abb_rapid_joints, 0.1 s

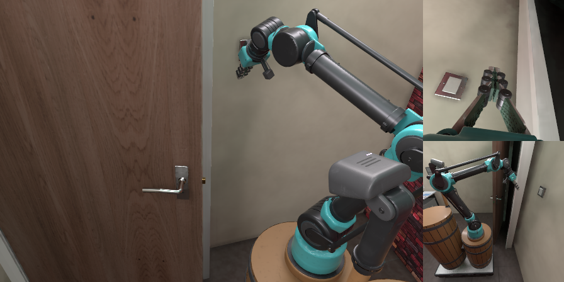R joints -23 -21 76 -14 55 19, 661 100 1244, 60 5 -80, -14 99 -5, 0. Camera -393 511 1842, 75 -22 -62, -27 -96 1
MoveAbsJ [-23.3,-21.2,76.4,-13.8,55.0,18.7], vmax, fine, tool0;
g_MoveTo 0.0;

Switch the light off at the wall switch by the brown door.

MoveAbsJ [-19.7,-15.8,76.3,-14.0,54.4,21.2], vmax, fine, tool0;
